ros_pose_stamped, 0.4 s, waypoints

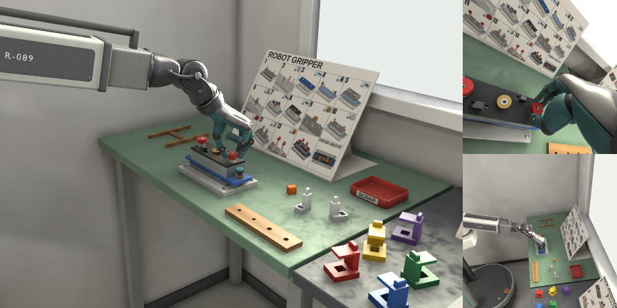R 623 -284 95, -1 2 -100, 81 -58 -1, 20, tips 15 29 122, 23 65 122, 6 64 123, -8 28 66, -17 30 57. Base. Camera -257 -904 529, 76 54 -38, 58 -82 0
pose: {position: {x: 0.6232, y: -0.2840, z: 0.0946}, orientation: {x: -0.890, y: -0.456, z: -0.001, w: 0.009}}
gripper: {position: 0.0198}
thumb: {thumb_x: 0.0148, thumb_y: 0.0294, thumb_z: 0.1215}
index: {index_x: 0.0233, index_y: 0.0645, index_z: 0.1224}
middle: {middle_x: 0.0057, middle_y: 0.0640, middle_z: 0.1234}
ring: {ring_x: -0.0076, ring_y: 0.0281, ring_z: 0.0657}
little: {little_x: -0.0169, little_y: 0.0304, little_z: 0.0574}
base: {forward: 0.0000, left: 0.0000, turn_left: 0.000}

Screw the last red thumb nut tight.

pose: {position: {x: 0.6238, y: -0.2841, z: 0.0949}, orientation: {x: -0.999, y: -0.053, z: 0.002, w: 0.000}}
gripper: {position: 0.0047}
thumb: {thumb_x: 0.0158, thumb_y: 0.0422, thumb_z: 0.1177}
index: {index_x: 0.0224, index_y: 0.0594, index_z: 0.1212}
middle: {middle_x: 0.0054, middle_y: 0.0543, middle_z: 0.1200}
ring: {ring_x: -0.0077, ring_y: 0.0283, ring_z: 0.0644}
little: {little_x: -0.0167, little_y: 0.0311, little_z: 0.0568}
base: {forward: -0.0003, left: 0.0001, turn_left: 0.000}
